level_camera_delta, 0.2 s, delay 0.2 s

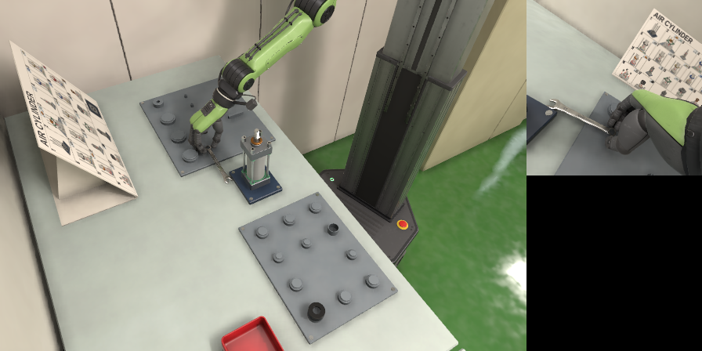R -128 866 823, 0 100 -5, -89 -3 -46, 17, tips 15 31 124, 24 63 125, 6 63 125, -10 40 66. Base. Camera 881, 2 77 64, 100 -3 0

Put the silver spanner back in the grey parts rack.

R500501500500500500492t500504500i500495500m500496500r500500500
